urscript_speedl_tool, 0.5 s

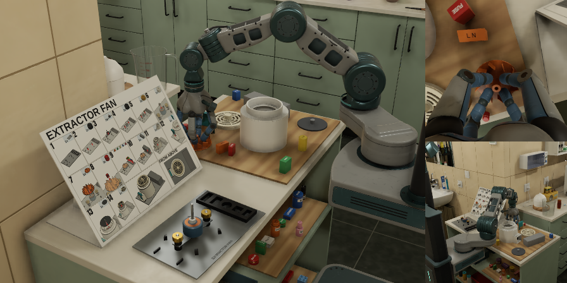R -63 762 1451, 0 100 0, -98 0 17, 25, tips 0 -22 158, 22 0 157, 0 22 157, -22 0 157. Base. Camera 797, -1 47 88, 100 1 0

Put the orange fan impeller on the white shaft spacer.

speedl(in_tool([0.000, 0.000, 0.000, 0.00, 0.00, 0.00]), a=5)
rq_move(255)
set_thumb([0.000, 0.012, 0.001])
set_index([-0.018, 0.000, 0.000])
set_middle([0.000, -0.009, 0.000])
set_ring([0.010, 0.000, 0.000])
set_base([0.000, 0.000, 0.000])
